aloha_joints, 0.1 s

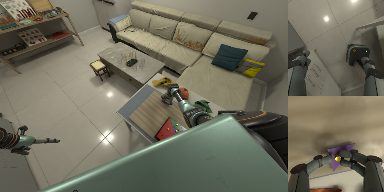R joints 19 18 52 20 -71 -33, 502 -399 806, 5 2 -100, 93 35 6, 15, tips 0 -16 129, 12 16 130, -12 16 130. L joints -15 72 105 69 -80 105, 381 492 1029, 0 0 -100, 0 -100 0, 126, tips 0 75 145, 12 -74 147, -12 -74 147. Torso joints 885. Base. Head -20 56. Camera 121 -23 1634, 52 -19 -83, -34 -94 0
[-0.263, 1.251, 1.835, 1.198, -1.398, 1.824, 1.00, 0.000, 0.075, 0.145, 0.012, -0.074, 0.147, -0.012, -0.074, 0.147, 0.340, 0.315, 0.915, 0.344, -1.234, -0.570, 0.12, 0.000, -0.016, 0.129, 0.012, 0.016, 0.130, -0.012, 0.016, 0.130, 0.885, 0.000, 0.000, 0.000, -0.349, 0.976]

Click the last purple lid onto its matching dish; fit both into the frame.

[-0.262, 1.250, 1.834, 1.197, -1.399, 1.824, 1.00, 0.000, 0.075, 0.145, 0.012, -0.074, 0.147, -0.012, -0.074, 0.147, 0.344, 0.313, 0.902, 0.343, -1.223, -0.573, 0.07, 0.000, -0.012, 0.129, 0.012, 0.011, 0.130, -0.012, 0.012, 0.130, 0.885, 0.000, 0.000, 0.000, -0.349, 0.976]
